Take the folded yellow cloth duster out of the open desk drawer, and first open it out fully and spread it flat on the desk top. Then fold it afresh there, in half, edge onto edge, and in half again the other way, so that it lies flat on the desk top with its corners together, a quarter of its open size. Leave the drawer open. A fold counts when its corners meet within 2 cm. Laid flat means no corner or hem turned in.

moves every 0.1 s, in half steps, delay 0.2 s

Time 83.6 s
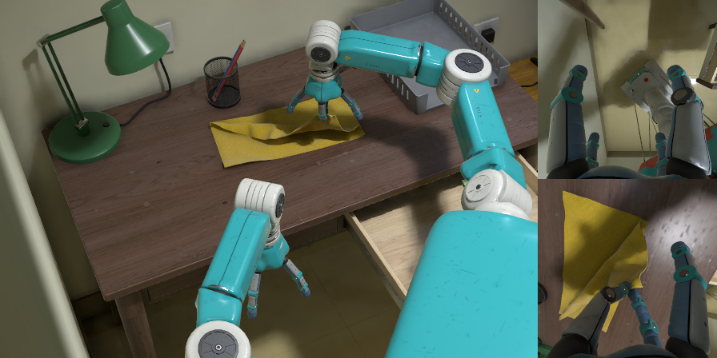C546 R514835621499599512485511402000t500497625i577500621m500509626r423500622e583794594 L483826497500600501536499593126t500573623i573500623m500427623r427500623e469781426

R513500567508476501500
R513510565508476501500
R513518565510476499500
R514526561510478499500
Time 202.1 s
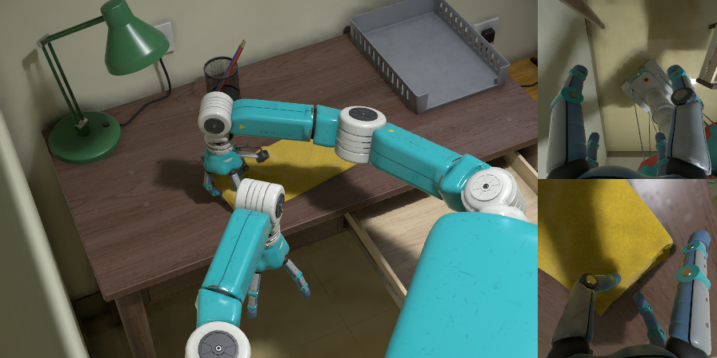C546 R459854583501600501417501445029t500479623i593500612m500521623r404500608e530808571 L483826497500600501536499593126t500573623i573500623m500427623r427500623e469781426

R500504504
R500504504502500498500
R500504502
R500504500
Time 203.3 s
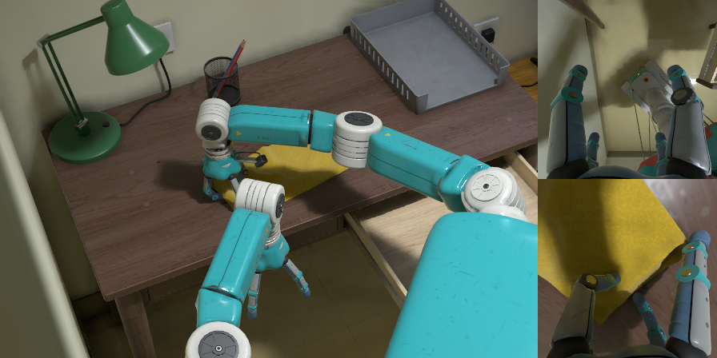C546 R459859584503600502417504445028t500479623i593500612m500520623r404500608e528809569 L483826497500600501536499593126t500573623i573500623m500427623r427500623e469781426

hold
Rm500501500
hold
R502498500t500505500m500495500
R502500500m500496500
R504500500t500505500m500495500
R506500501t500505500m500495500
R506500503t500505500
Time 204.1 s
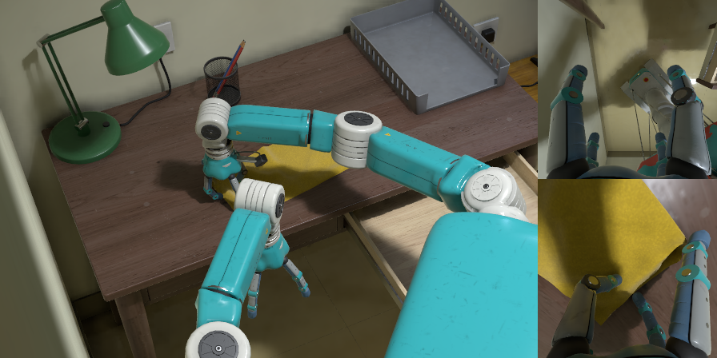C546 R459859584503600502417504445023t500482623i593500612m500518623r404500608e528809569 L483826497500600501536499593126t500573623i573500623m500427623r427500623e469781426

R506500503t500505500m500496500
R506500503t500505500m500495500
R506500503500500498500t500505500m500495500
R508500503t500505500m500495500
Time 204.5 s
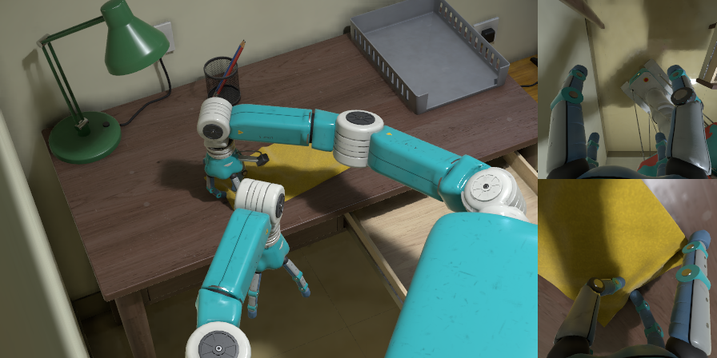C546 R460859585503600502417504445013t500487623i593500612m500514623r404500608e529809570 L483826497500600501536499593126t500573623i573500623m500427623r427500623e469781426

R506500503t500505500m500495500
R506500503t500505500m500495500
R506500503t500505500m500494500
R506502503t500506499m500492500
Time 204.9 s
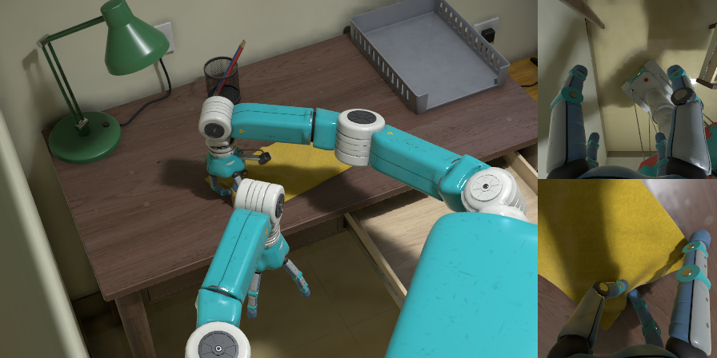C546 R461859586504600502417505445003t500493623i593500611m500510624r404500608e530809571 L483826497500600501536499593126t500573623i573500623m500427623r427500623e469781426

Rt500504498m500494497
Rt500509495i502500498m500487493r502500502
Rt500513493i499500500m500482489r504500504
Rt500514493i496500503m500480489r505500504
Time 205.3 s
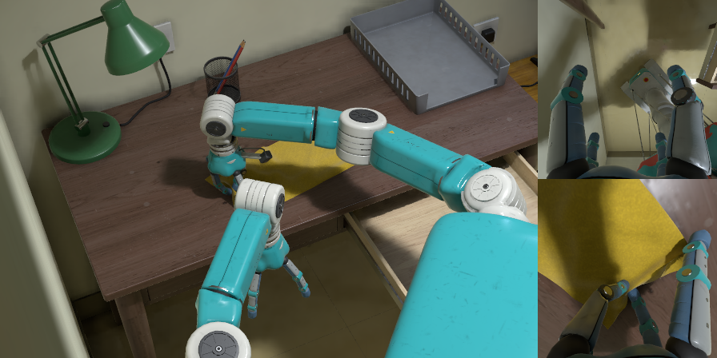C546 R461858586504600502417504445001t500494625i593500611m500509626r404500608e531809571 L483826496500600501536499593126t500573623i573500623m500427623r427500623e469781426

Ri496500503r505500504
Ri497500502r505500504
Ri498500501r505500504
Rr506500504
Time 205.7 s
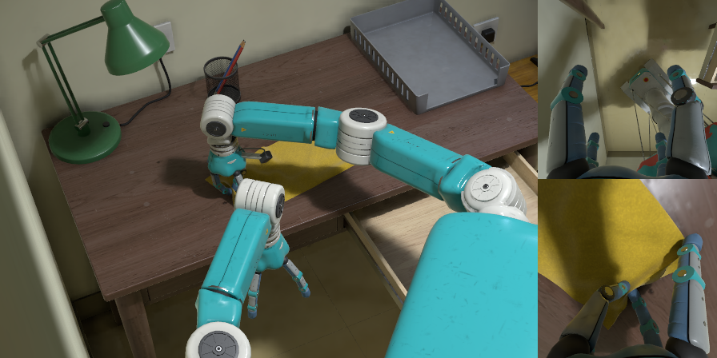C546 R462858586504600502417504445000t500496625i587500616m500509625r408500612e531809572 L483826496500600501536499593126t500573623i573500623m500427623r427500623e469781426

Ri501500499r506500504
Rr506500504
Ri503500498r506500503
R504500502
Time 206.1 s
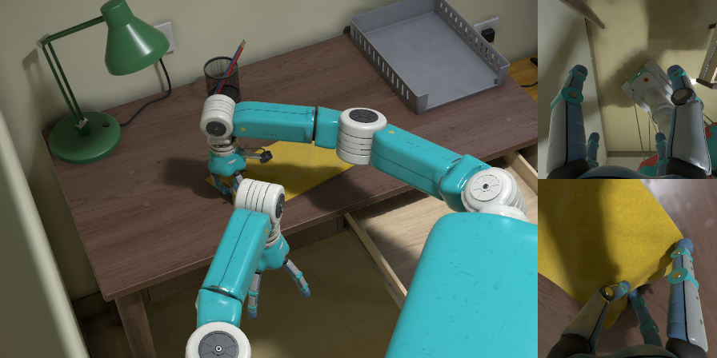C546 R462858586504600502417504445000t500496625i582500620m500509625r415500617e531809572 L483826496500600501536499593126t500573623i573500623m500427623r427500623e469781426

R506490501
R508476503r504500502
R511464505t500513492r504500502
R513456507500500502500
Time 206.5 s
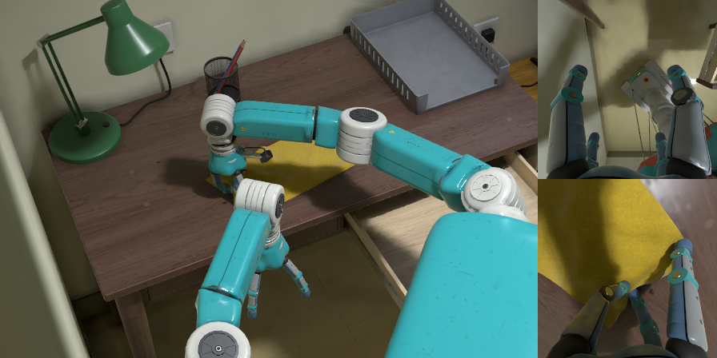C546 R462858586504600502417505445000t500496625i582500620m500509626r421500620e531809572 L483826497500600501536499593126t500573623i573500623m500427623r427500623e469781426

R517452508498500504500
R521450512496500504500
R526450516495500507500
R519462512497500506500
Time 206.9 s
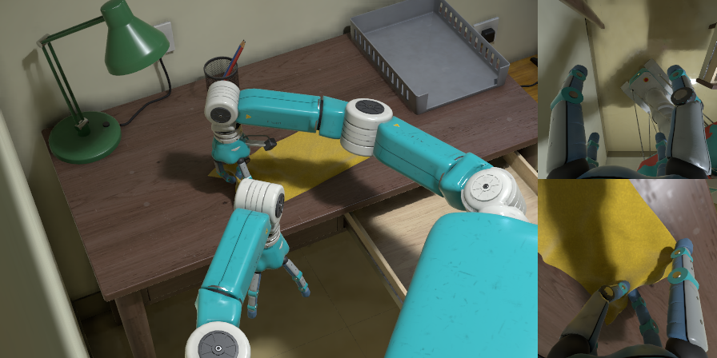C546 R465849588503600502417503445000t500496625i582500620m500509626r424500622e534806575 L483826497500600501536499593126t500573623i573500623m500427623r427500623e469781426

R511482505498500504500
hold
hold
hold
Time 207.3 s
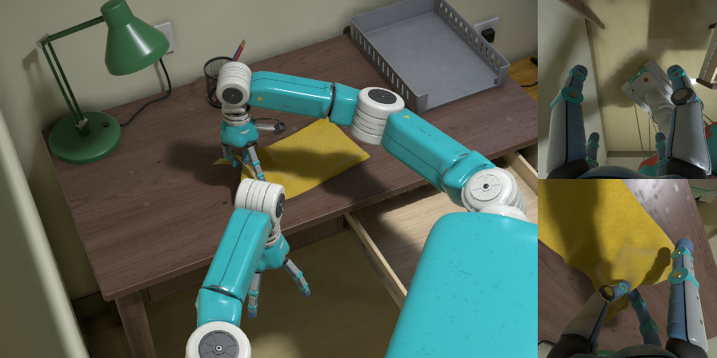C546 R468842590499600499417499445000t500496625i582500619m500509626r424500622e539803579 L483826497500600501536499593126t500573623i573500623m500427623r427500623e469781426

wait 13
R502496500
hold
hold
hold
hold
hold
hold
hold
hold
hold
R515482507498500504500
R528468517495500507500
R541458526493500509500
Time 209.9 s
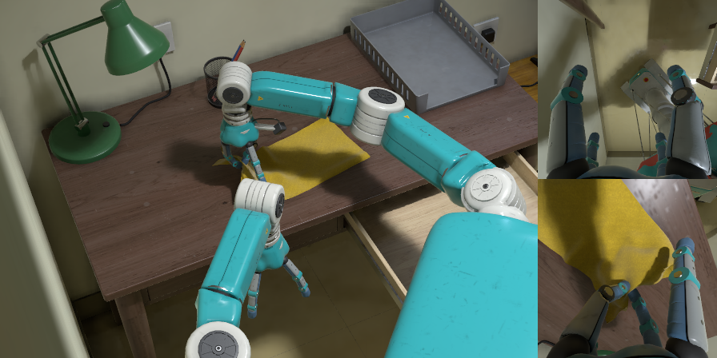C546 R468842590499600499417498445000t500496625i583500619m500509626r424500622e539803579 L483826497500600501536499593126t500573623i573500623m500427623r427500623e469781426

R549456529491500511500
R556460533491500513500
R558468536491500513500
R560476538491500513500
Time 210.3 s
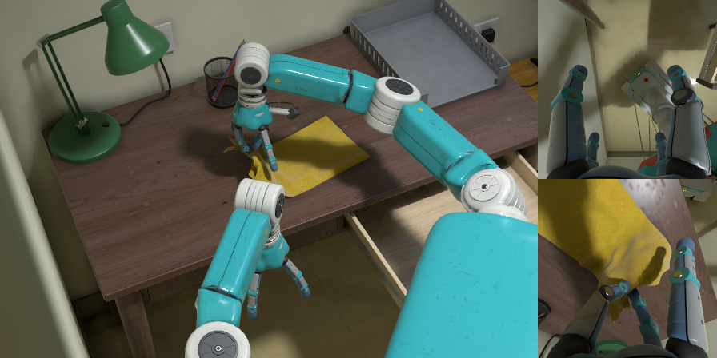C546 R476834595492600494417490445000t500496625i583500619m500509626r424500622e549801585 L483826497500600501536499593126t500573623i573500623m500427623r427500623e469781426

R562484538491500513500
R562492540491500513500
R562498540491500511500
R562504540493500511500
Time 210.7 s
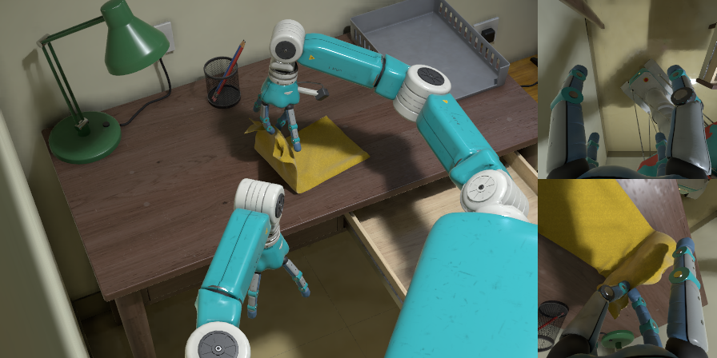C546 R489830604482598488419479446000t500496625i583500619m500509626r424500622e564801592 L483826497500600501536499593126t500573623i573500623m500427623r427500623e469781426

R562510540493500511500
R562518538491500513500
R560524536491500513500
R556530535493500513500
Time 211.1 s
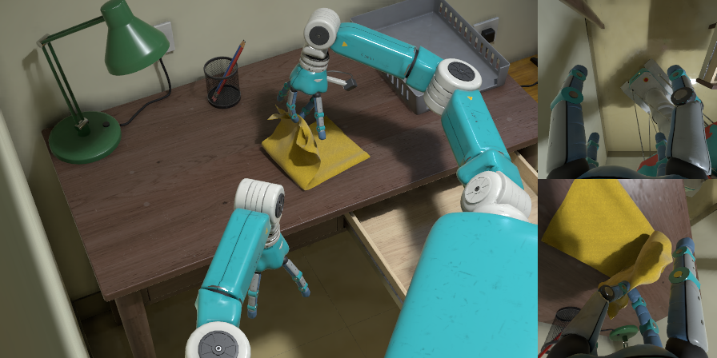C546 R502831613474595483421469448000t500496625i583500619m500509626r424500622e580800594 L483826497500600501536499593126t500573623i573500623m500427623r427500623e468781426

R552538533491500513500
R547546529491500513500e544520496
R543550526493500511500
R532548517495500509500
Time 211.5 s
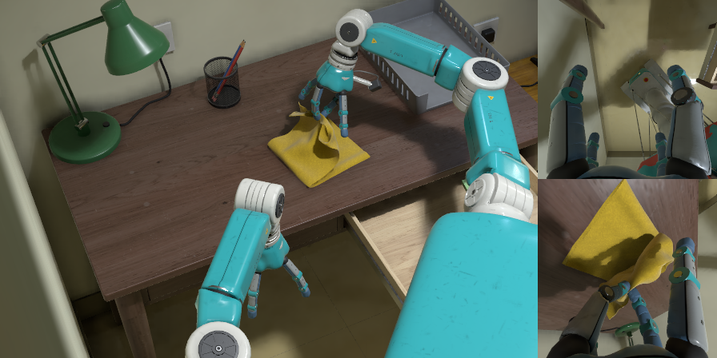C546 R514838620465590476425457450000t500496624i583500619m500509626r424500622e593801594 L483826497500600501536499593126t500573623i573500623m500427623r427500623e468781426

R519540510496500504500
R511534507
R506526503
R504514500
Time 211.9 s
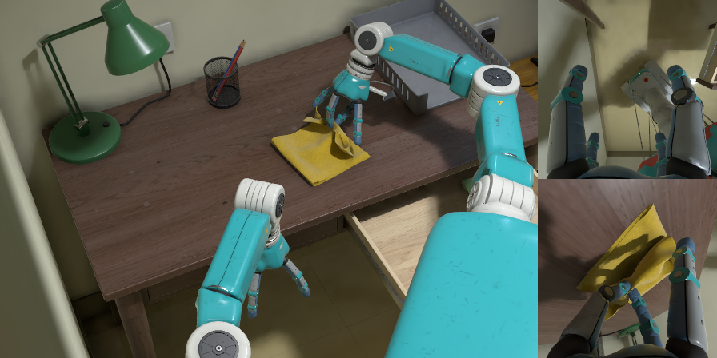C546 R520849625459587473428451452000t500496624i583500619m500509626r424500622e599805594 L483826497500600501536499593126t500573623i573500623m500427623r427500623e469781426

hold
R502498500
hold
hold
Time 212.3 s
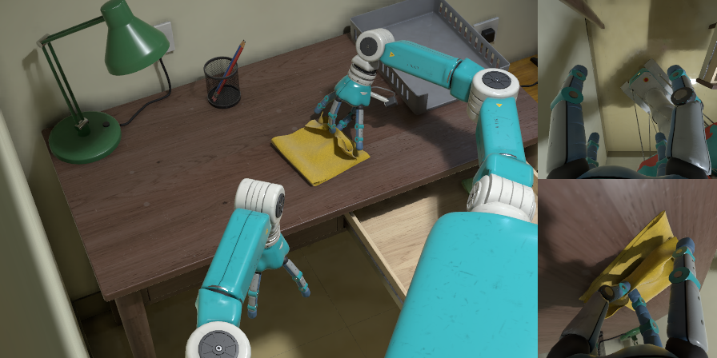C546 R521853625459587472427451452000t500496624i583500619m500509626r424500622e599807594 L483826497500600501536499593126t500573623i573500623m500427623r427500623e469781426

hold
R500496498500500502500
hold
R502498500
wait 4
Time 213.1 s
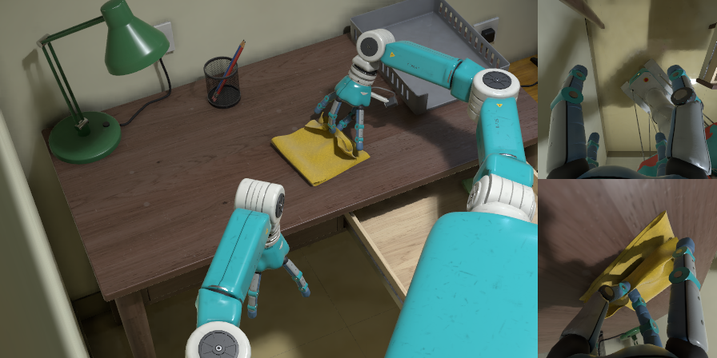C546 R521853625458587473428450452000t500496624i583500619m500509626r424500622e599807594 L483826497500600501536499593126t500573623i573500623m500427623r427500623e469781426

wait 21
R502502500
R502506500
R502506498
hold
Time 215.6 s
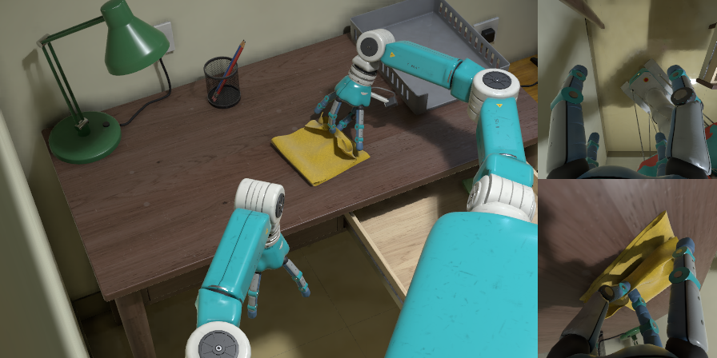C546 R521853625458587473428450452000t500496624i583500619m500509626r424500622e599807593 L483826497500600501536499593126t500573623i573500623m500427623r427500623e469781426

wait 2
Rm500480488
Rt500509494i504500497m500484490r497500499
Rt500497498m500496495r489500494
Rt500487499i509500493m500508497r488500493
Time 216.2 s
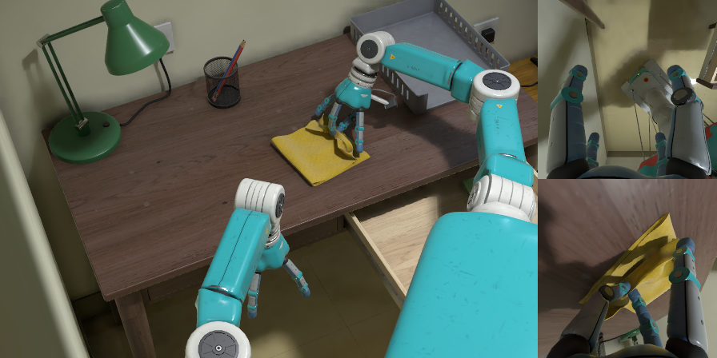C546 R521854625458587473428450452000t500496624i583500619m500509626r424500622e599808593 L483826497500600501536499593126t500573623i573500623m500427623r427500623e469781426

Rt500485499i509500493m500511498r484500489
Rt500486499i508500494m500512499r489500492
Rt500494500m500507501r491500493
Ri505500496
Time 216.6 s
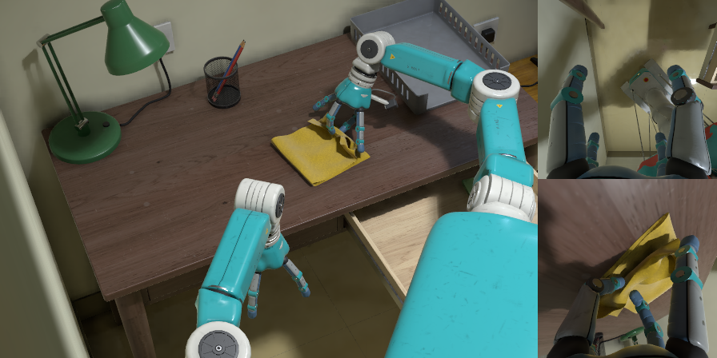C546 R521854625458587473428450452018t500483623i587500616m500515622r410500613e599808593 L483826497500600501536499593126t500573623i573500623m500427623r427500623e469781426

hold
Rt500501500
hold
R500496500i503500497
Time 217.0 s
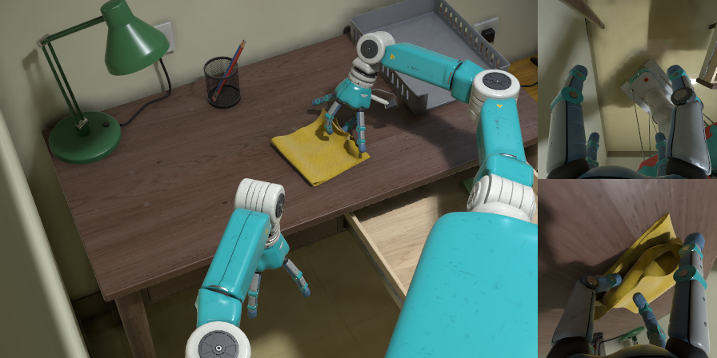C546 R521854625458587473428450452027t500480623i590500614m500520623r404500608e599808593 L483826497500600501536499593126t500573623i573500623m500427623r427500623e469781426

hold
R508494503503500494500
R517492508511500485500i504500497
R521490512514500479500
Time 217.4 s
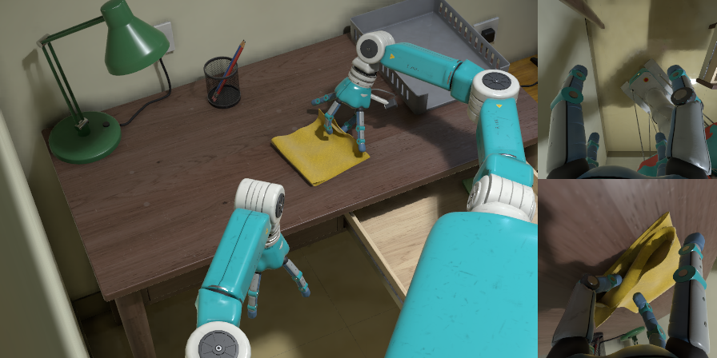C546 R521854625459587473427451452026t500480623i589500614m500520623r403500608e599808593 L483826497500600501536499593126t500573623i573500623m500427623r427500623e469781426

R521488514514500479500
R524484516514500479500i503500497
R530478517516500476500i503500497
R525468514518500474500i503500497
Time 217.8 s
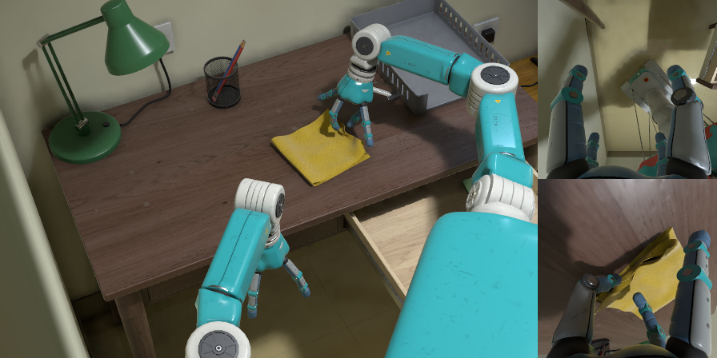C546 R526853628473594482421467448026t500480623i593500612m500520623r403500608e598804594 L483826497500600501536499593126t500573623i573500623m500427623r427500623e469781426

R519460510518500474500
R515454509516500476500i505500495
R513452507514500477500i503500497
R509464505511500485500i503500497
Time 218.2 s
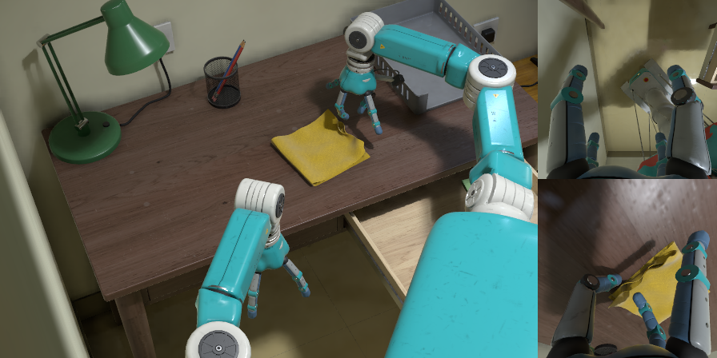C546 R530847631489599493417487445026t500480623i592500612m500520623r403500608e596799594 L483826497500600501536499593126t500573623i573500623m500427623r427500623e469781426

R504484502i503500497
Ri505500495
hold
Rt500498500m500501500
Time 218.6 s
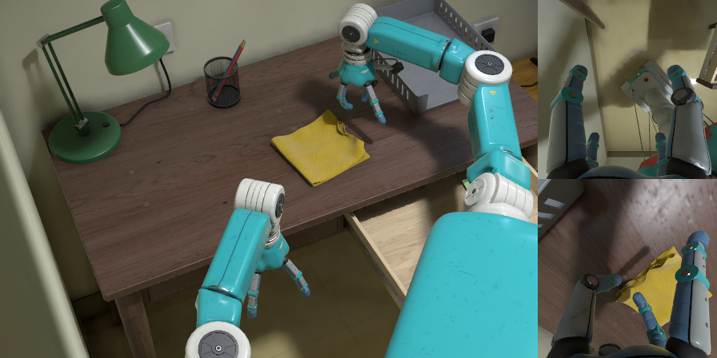C546 R533841633500600500417500445026t500480623i592500612m500520623r403500608e593796594 L483826497500600501536499593126t500573623i573500623m500427623r427500623e469781426

R500498500500470500500t500491500i503500497m500509500
R500498500500426500500i503500497
R502498498498402500500
R502496498498398500500
R502496500500396500500
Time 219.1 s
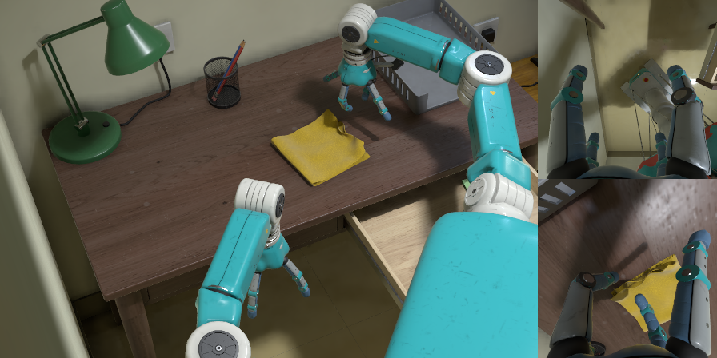C546 R532841633500600500434500425038t500474623i593500612m500526623r403500608e593796594 L483826497500600501536499593126t500573623i573500623m500427623r427500623e469781426

R500498500500396500500
R502498500500396500500
R500498498498398500500
R479504486500428500500
